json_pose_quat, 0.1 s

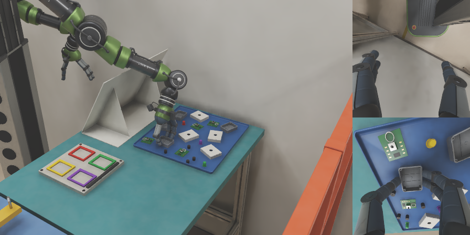R 580 -175 885, 0 0 -100, 47 88 0, 42, tips 0 -30 145, 12 30 146, -12 30 146. L 100 220 945, 12 -1 -99, -99 9 -12, 126, tips 0 75 145, 12 -74 147, -12 -74 147. Base. Camera 754 -1384 1695, -9 86 -50, 99 11 1
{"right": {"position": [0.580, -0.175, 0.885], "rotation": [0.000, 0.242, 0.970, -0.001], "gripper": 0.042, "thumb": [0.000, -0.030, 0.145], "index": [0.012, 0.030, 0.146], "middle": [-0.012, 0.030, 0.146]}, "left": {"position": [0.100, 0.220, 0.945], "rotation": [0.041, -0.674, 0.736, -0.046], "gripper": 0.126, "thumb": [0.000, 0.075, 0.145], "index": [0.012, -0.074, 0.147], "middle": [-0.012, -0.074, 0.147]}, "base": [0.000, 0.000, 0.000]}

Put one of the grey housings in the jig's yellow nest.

{"right": {"position": [0.580, -0.175, 0.886], "gripper": 0.027, "thumb": [0.000, -0.022, 0.144], "index": [0.012, 0.022, 0.145], "middle": [-0.012, 0.023, 0.145]}}
